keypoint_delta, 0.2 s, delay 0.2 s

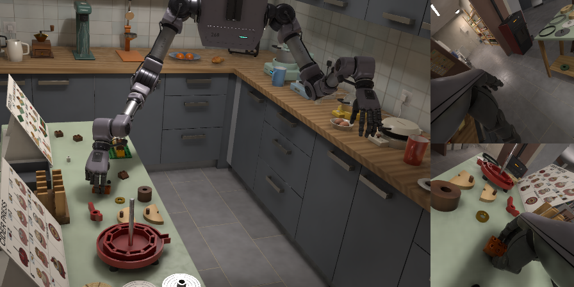R -332 872 1486, 0 100 0, 2 0 -100, 29, tips 15 23 124, 22 67 125, 5 67 126, -11 40 66, -27 38 60. L 570 551 1524, 0 100 0, -9 0 100, 96, tips 15 12 123, 26 -105 124, 5 -106 125, -16 -106 122, -40 -102 103. Base. Camera 1730, 4 40 92, 99 -10 0

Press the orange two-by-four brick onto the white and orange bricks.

R500467506503500481497500518t505541483i498480493m500481490r500500496l500500497 B500500500
